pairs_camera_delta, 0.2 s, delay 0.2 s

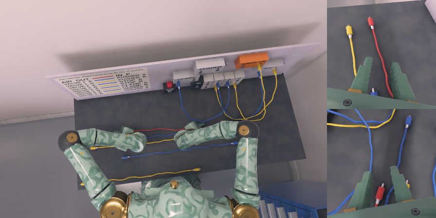R 219 102 1226, 60 -20 78, 53 83 -19, 30. L -259 143 1200, -67 -5 74, 31 -92 22, 30. Base. Camera 1305, 0 -23 -97

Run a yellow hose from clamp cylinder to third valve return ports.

R: position x=-37 y=+49 z=+4 rotation rx=-0.6 ry=+3.7 rz=+15.2 | L: position x=-77 y=+59 z=+19 rotation rx=+0.1 ry=-3.4 rz=-15.2 | base forward=+0 left=+0 turn_left=+0.0
